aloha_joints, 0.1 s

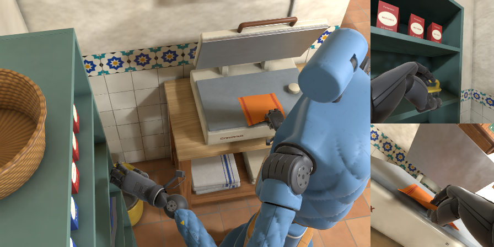R joints -9 36 -56 96 -56 -90 121, 283 -338 7, 40 -39 -83, 59 -58 56, 1, tips 22 48 119, 25 63 126, 6 67 125, -15 76 121. L joints -31 58 24 128 1 -25 101, 464 423 398, 77 -38 -52, -63 -54 -55, 43, tips 17 -17 123, 26 -76 125, 6 -76 125, -15 -76 121. Torso joints 629. Camera -81 843 1431, 38 -51 -77, -82 -58 -1
[-0.542, 1.013, 0.423, 2.232, 0.016, -0.443, 1.770, 0.44, 0.017, -0.017, 0.123, 0.026, -0.076, 0.125, 0.006, -0.076, 0.125, -0.015, -0.076, 0.121, -0.163, 0.621, -0.978, 1.675, -0.974, -1.570, 2.105, 0.01, 0.022, 0.048, 0.119, 0.025, 0.063, 0.126, 0.006, 0.067, 0.125, -0.015, 0.076, 0.121, 0.629]

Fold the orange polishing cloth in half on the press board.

[-0.538, 1.014, 0.418, 2.233, 0.015, -0.447, 1.771, 0.44, 0.017, -0.016, 0.123, 0.026, -0.076, 0.125, 0.006, -0.077, 0.125, -0.015, -0.076, 0.121, -0.158, 0.628, -0.968, 1.677, -0.960, -1.562, 2.104, 0.00, 0.026, 0.069, 0.106, 0.024, 0.057, 0.125, 0.006, 0.067, 0.125, -0.015, 0.076, 0.121, 0.629]
